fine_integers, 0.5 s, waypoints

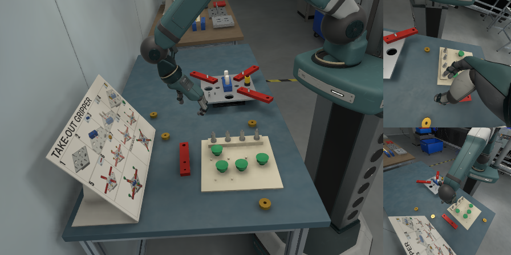R 489 -166 161, -5 -42 -91, -58 75 -31, 58, tips 15 10 125, 24 83 126, 7 83 125. Base. Camera 759 557 642, -27 -76 -59, -90 41 -11
48933,-16620,16088,8737,-27695,5806,5786,1519,1019,12455,2405,8297,12555,685,8313,12525,0,0,0

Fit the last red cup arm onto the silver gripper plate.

56176,-10831,7220,16398,-25013,1725,5820,1531,993,12454,2425,8347,12556,682,8330,12528,0,0,0
